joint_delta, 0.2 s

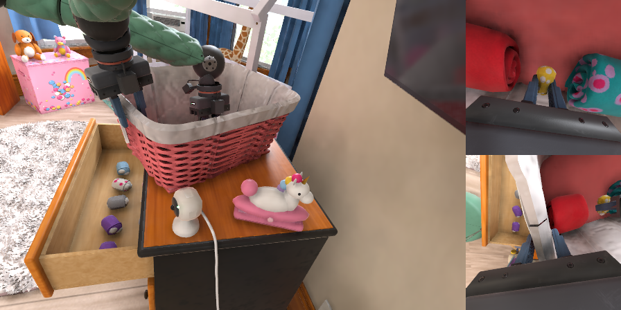R joints -44 139 40 122 99 -60 -8, 691 -232 951, 18 -6 -98, 94 -27 19, 35. L joints 99 -10 -116 49 127 -68 122, 906 -307 845, -8 -23 -97, 95 -30 0, 20. Torso joints 555. Camera 356 -655 1231, 75 36 -56, 52 -84 15

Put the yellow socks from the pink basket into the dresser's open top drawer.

R502500499502496502508490 L510502496503510497498497
